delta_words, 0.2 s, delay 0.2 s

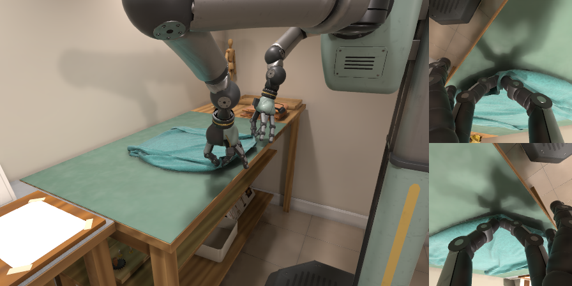R 162 348 1004, -31 94 -13, 41 1 -91, 0, tips 0 -11 146, 23 78 145, 0 6 148, -23 78 145. L 13 347 733, -5 94 33, -99 -1 -14, 0, tips 0 9 145, 23 -78 145, 0 -6 147, -23 -77 146. Base. Camera 1207, 0 36 93, 100 1 0

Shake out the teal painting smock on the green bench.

R right 4 down 4 near 2 tipaway 1 ccw 1 tipright 1t500531481i500500500m500455464 L right 4 down 3 near 2 tipnear 1 cw 1t500471482i500500500m500543466r500499500 B500500500
